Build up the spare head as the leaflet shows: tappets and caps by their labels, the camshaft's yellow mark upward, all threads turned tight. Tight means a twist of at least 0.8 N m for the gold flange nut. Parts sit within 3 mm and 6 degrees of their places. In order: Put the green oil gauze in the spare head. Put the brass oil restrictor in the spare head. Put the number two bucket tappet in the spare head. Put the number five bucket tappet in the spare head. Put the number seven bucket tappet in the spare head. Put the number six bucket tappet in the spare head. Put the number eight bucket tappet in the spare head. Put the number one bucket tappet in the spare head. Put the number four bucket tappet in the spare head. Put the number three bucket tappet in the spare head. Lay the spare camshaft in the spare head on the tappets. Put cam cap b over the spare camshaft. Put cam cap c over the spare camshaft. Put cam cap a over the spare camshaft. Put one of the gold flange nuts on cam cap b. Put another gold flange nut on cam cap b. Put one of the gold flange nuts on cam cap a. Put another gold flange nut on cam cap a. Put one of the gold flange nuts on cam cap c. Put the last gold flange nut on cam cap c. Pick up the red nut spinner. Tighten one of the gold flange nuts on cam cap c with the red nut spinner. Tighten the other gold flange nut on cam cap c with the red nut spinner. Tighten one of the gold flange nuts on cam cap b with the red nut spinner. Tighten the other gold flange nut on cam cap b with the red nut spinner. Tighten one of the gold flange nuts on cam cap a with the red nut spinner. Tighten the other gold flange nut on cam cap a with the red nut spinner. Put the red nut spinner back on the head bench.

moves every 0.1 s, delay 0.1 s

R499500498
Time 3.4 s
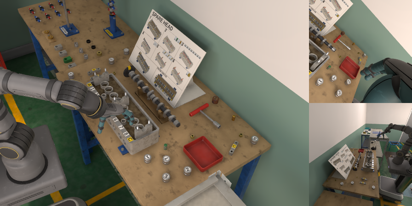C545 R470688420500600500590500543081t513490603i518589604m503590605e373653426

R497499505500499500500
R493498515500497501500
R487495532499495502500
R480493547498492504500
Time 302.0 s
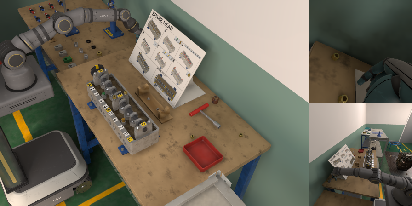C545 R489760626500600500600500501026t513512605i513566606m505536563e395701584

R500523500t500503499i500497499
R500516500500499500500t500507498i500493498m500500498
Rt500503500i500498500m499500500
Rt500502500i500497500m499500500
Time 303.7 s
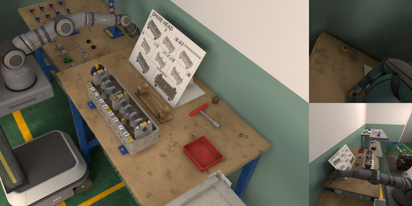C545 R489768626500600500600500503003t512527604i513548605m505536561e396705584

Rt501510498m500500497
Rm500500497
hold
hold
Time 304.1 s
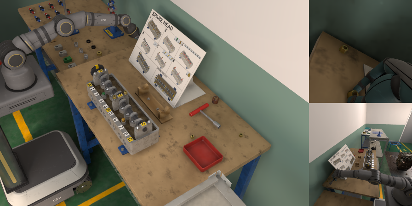C545 R489768626500600500600500503002t513528605i513549606m505537558e396705584

Rt501511497i502489497m500500497
Rt501513496i502487496
R500499499
R500497499i502486495m500500498
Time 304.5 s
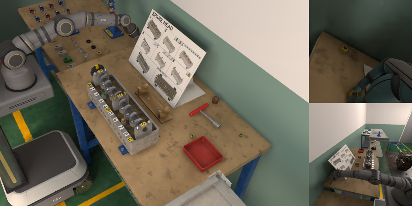C545 R489767626500600500600500503002t513528605i513549606m505537555e396705584

R497490499t502513496m500501498
R492482499
R478476498
R463473495
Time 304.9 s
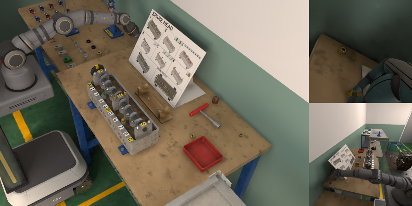C545 R488764626500600500600500503002t513528605i513549606m505538553e395702584

R452471487
R447470478500500500500
R446469470
R446468465
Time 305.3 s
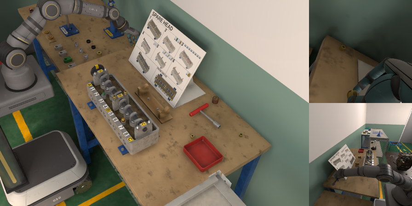C545 R472754621501600500600499503002t513528605i513549606m505538553e381678583

R448468461500502501500
R452468457499505501500
R458469452499509501500
R465469446499513501500
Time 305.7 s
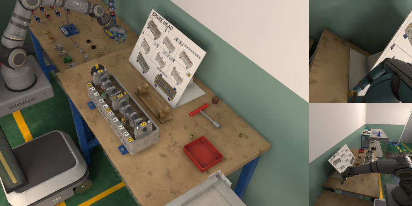C545 R456744609501600500600499499002t513528605i513549606m505538553e366664575

R473471441500517501500
R480472437500520501500
R484472435500522501500
R487472434499524501500
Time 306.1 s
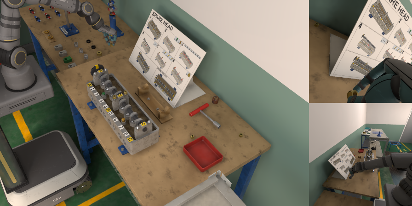C545 R447735591501600501598500480002t513528605i513549606m505538553e356656562

R488472434499525501500
R489473434499525501500
R489473434499525500500
R489473433499525500500
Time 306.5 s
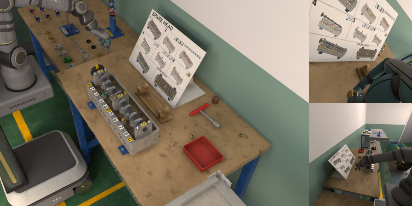C545 R443727571500600501589500455002t513528605i513549606m505538553e351654549

R489474434499524500500
R490476435499523501500
R491482438499521501500
R492490442499518501500
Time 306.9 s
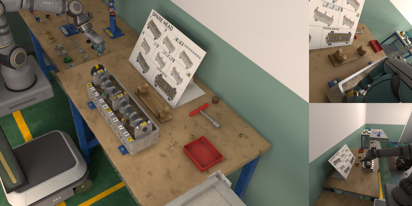C545 R439720551500600501576500435002t513528605i513549606m505538553e345654539

R493504449499513500500
R494516457499508500500
R496524468
R498525479
